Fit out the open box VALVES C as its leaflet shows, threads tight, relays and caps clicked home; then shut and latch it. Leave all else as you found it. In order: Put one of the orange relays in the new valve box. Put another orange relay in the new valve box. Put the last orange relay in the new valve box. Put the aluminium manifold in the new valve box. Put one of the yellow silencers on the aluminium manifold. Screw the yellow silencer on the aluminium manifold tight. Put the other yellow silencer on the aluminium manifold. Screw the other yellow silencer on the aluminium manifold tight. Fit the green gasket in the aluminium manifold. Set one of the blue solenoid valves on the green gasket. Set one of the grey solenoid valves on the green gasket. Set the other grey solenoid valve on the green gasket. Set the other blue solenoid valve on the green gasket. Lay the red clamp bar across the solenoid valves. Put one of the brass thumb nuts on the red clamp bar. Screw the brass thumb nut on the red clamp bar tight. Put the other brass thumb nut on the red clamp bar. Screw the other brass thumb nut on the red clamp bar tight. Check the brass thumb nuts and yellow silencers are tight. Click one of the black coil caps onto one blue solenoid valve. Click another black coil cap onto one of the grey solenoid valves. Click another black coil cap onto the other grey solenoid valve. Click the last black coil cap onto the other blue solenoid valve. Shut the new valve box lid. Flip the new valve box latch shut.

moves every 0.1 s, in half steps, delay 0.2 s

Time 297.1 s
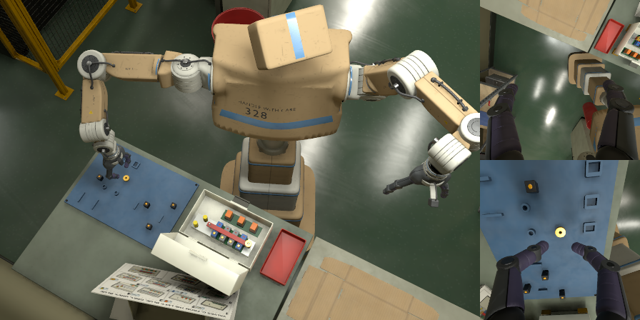C564 R388906439500600500558500582035t500474646i500526646e387807484 L615798372500600500400500508126t500575646i500426647e604741426

R503544502499480502500
R503538502500488500500
R502532501t500506500i500495501
R503526502i500490501
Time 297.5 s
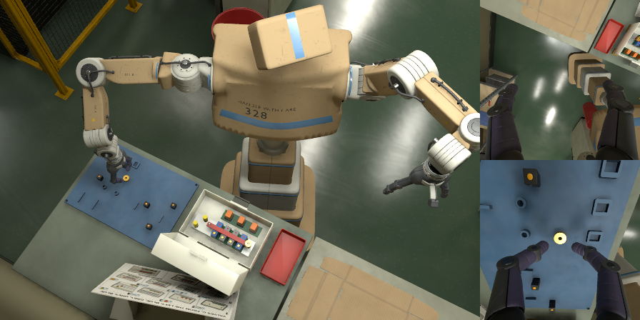C564 R388916439500600500545500589035t500474646i500526646e387808478 L615798372500600500400500508126t500575646i500426647e604741426

R502522504t500506500
R500512503499500502500t500505500i500494500
Rt500505498i500494497
Rt500512495i500483493
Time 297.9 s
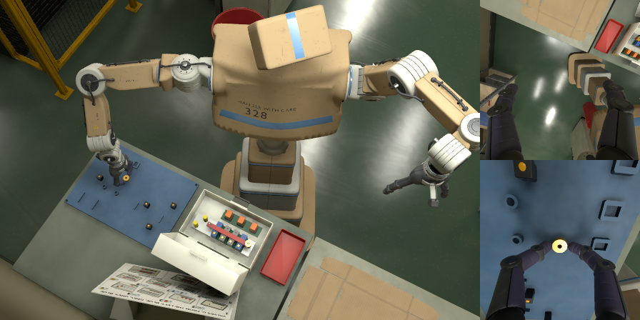C564 R388923439500600501543499590022t500480646i500519647e387809473 L615798372500600500400500508126t500575646i500426647e604741426

Rt500517493i500476489
Rt500515494i500477490
R503496502t500516493i500476489
hold
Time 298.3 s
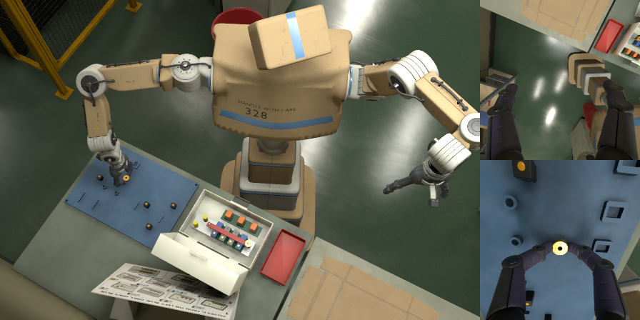C564 R388924439500600500543500590018t500483645i500517646e387810472 L615798372500600500400500508126t500575646i500426647e604741426

Rt500515494
R504492501500498500500
R510472497500492500500
R520452490500482500500
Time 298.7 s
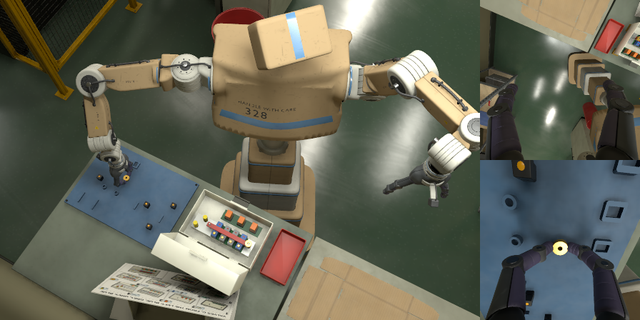C564 R388924439500600500543500590018t500483645i500517646e387809473 L615798372500600500400500508126t500575646i500426647e604741426

R547444471500456500500
R575446454500430500500
R589448445500416500500
R592452441500412500500
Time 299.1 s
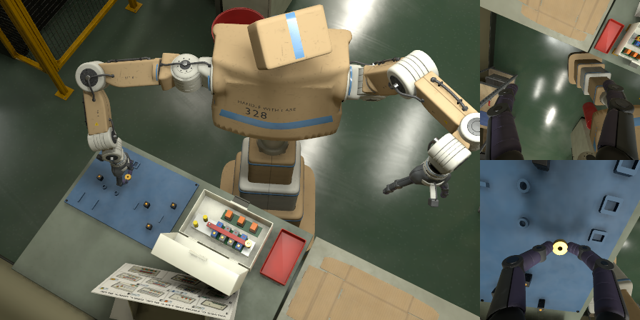C564 R393916436500600500527500596018t500483645i500517646e387808475 L615798372500600500400500508126t500575646i500426647e604741426

R591454443500412500500
R589456445501414498500
R591456446501414498500
R592454444500412500500
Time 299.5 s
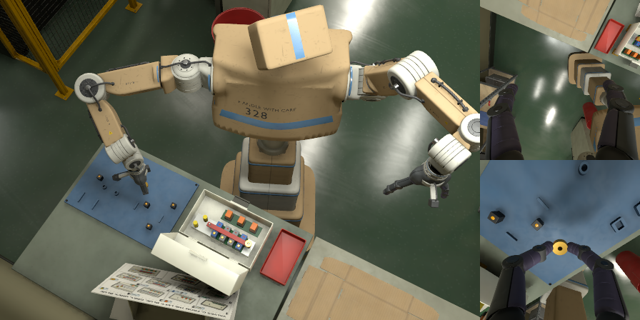C564 R413905423500600499462500592018t500483645i500517646e388807461 L615798372500600500400500508126t500575646i500426647e604741426

R593454443500412500500
R592458444500414500500e560468397
R593464443500412500500e567464401
R595472441500410500500
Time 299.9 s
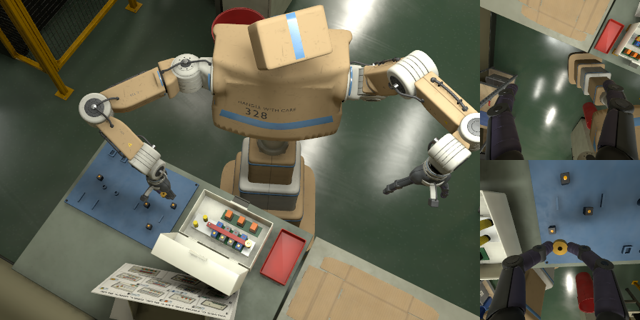C564 R432896410500600500413500549017t500483645i500517646e395804440 L615798372500600500400500508126t500575646i500426647e604741426

R596482442501410498500
R593490443501410498500
R588498446500416500500
R580502450498424499500
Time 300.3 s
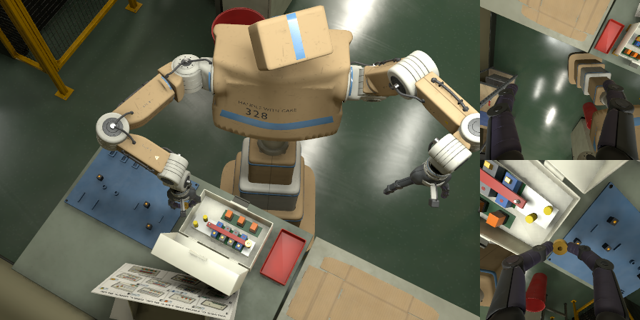C564 R453890397500600500402500482017t500483645i500517646e411798419 L615798372500600500400500508126t500575646i500426647e604741426

R554508468498448499500
R529514484498470499500
R508510496
R499502502498498499500
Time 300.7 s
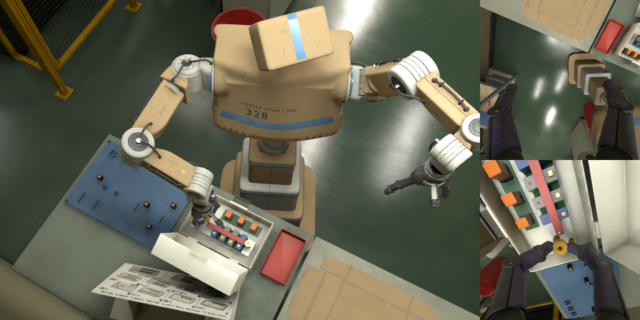C564 R470891386499600501425500433017t500483645i500517646e428798408 L616798372500600500400500508126t500575646i500426647e604741426

R498500503498500499500
hold
hold
R500500503
